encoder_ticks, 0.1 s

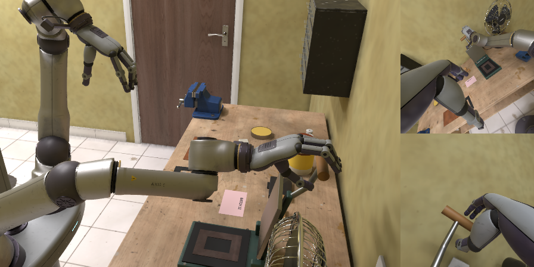R joints -14 56 49 -145 24 126, 857 -81 1196, 84 -2 -54, 54 -2 84, 64, tips 17 11 137, 26 92 138, 5 92 138, -16 92 134. L joints -66 1 86 -40 91 54, 308 90 1292, 0 0 -100, -100 7 0, 106, tips 17 12 136, 28 -115 137, 5 -116 138, -18 -116 134. Camera 728 -776 1635, -17 87 -47, 98 19 1
1894,2682,2608,404,2319,3479,64,17,11,137,26,92,138,5,92,138,-16,92,134,1292,2058,3025,1592,3083,2660,106,17,12,136,28,-115,137,5,-116,138,-18,-116,134

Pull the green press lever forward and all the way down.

1898,2719,2549,419,2301,3460,64,17,11,137,26,92,138,5,92,138,-16,92,134,1293,2058,3024,1593,3083,2660,106,17,12,136,28,-115,137,5,-116,138,-18,-116,134
